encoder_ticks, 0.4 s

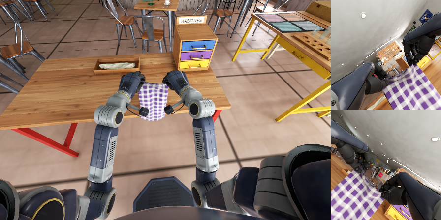R joints -52 14 44 116 14 -46 -21, 547 -60 262, 68 25 -69, 65 24 72, 0, tips 17 46 124, 28 53 126, 5 52 127, -12 44 120, -28 49 109. L joints 7 11 -22 117 8 -44 -3, 546 61 263, 67 -24 -70, -66 23 -72, 0, tips 16 -54 122, 21 -67 125, 4 -68 125, -12 -63 121, -28 -65 110. Torso joints 589. Base. Head -6 54. Camera 105 -7 660, 58 -6 -81, -10 -100 0
1454,2203,2553,3370,2211,1529,1809,0,17,46,124,28,53,126,5,52,127,-12,44,120,-28,49,109,2126,2170,1802,3376,2142,1551,2018,0,16,-54,122,21,-67,125,4,-68,125,-12,-63,121,-28,-65,110,589,0,0,2048,1984,2667

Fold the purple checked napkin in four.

1500,2292,2562,3263,2246,1529,1709,0,18,73,111,20,36,119,5,42,121,-12,44,120,-28,50,109,2124,2244,1808,3268,2163,1577,2020,0,16,-61,119,21,-63,124,4,-65,124,-13,-63,121,-28,-65,110,589,0,0,2048,1985,2667
